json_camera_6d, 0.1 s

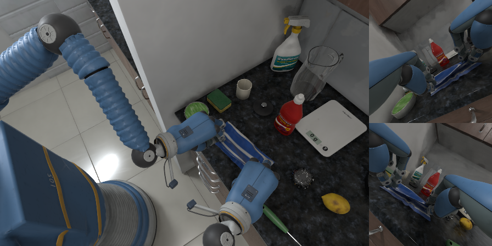R 257 171 819, 44 2 90, 48 -85 -21, 0, tips 26 64 198, 42 80 200, 11 81 199, -18 69 90. L 130 54 901, 53 13 84, -65 69 31, 0, tips 25 -63 198, 41 -80 200, 11 -82 200, -18 -69 90. Camera 865, -10 -48 -87
{"right": {"position": [0.257, 0.171, 0.819], "rotation": [-0.760, -0.527, 0.382, 0.483, -0.850, -0.212], "gripper": 0.000, "thumb": [0.026, 0.064, 0.198], "index": [0.042, 0.080, 0.200], "middle": [0.011, 0.081, 0.199], "ring": [-0.018, 0.069, 0.090]}, "left": {"position": [0.130, 0.054, 0.901], "rotation": [0.541, 0.709, -0.453, -0.650, 0.694, 0.309], "gripper": 0.000, "thumb": [0.025, -0.063, 0.198], "index": [0.041, -0.080, 0.200], "middle": [0.011, -0.082, 0.200], "ring": [-0.018, -0.069, 0.090]}}

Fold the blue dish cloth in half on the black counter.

{"right": {"position": [0.254, 0.174, 0.821], "rotation": [-0.762, -0.527, 0.377, 0.486, -0.849, -0.205], "gripper": 0.000, "thumb": [0.030, 0.099, 0.184], "index": [0.037, 0.064, 0.193], "middle": [0.009, 0.065, 0.191], "ring": [-0.018, 0.069, 0.090]}, "left": {"position": [0.128, 0.057, 0.901], "rotation": [0.542, 0.710, -0.449, -0.656, 0.692, 0.302], "gripper": 0.000, "thumb": [0.030, -0.099, 0.184], "index": [0.037, -0.064, 0.193], "middle": [0.009, -0.065, 0.191], "ring": [-0.018, -0.069, 0.090]}}
